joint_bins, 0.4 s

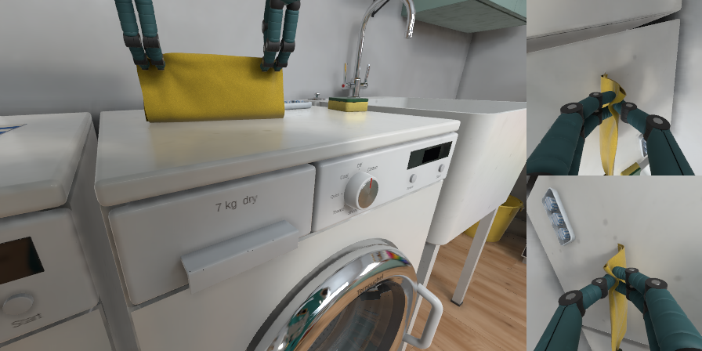R joints 149 -20 109 121 97 75 -53, 542 -299 104, 46 -15 -88, -83 28 -48, 0, tips 0 -7 146, 12 5 147, -12 6 147. L joints 147 28 -101 76 -82 62 61, 606 -121 104, 45 -15 -88, 83 -28 48, 0, tips 0 7 146, 12 -6 147, -12 -6 147. Torso joints 354. Camera 170 -49 64, 79 -50 -35, -53 -85 0

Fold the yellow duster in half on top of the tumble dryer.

168 117 204 179 170 77 83 0 128 128 128 128 128 128 128 128 128 133 139 107 197 79 104 203 0 128 128 128 128 128 128 128 128 128 128
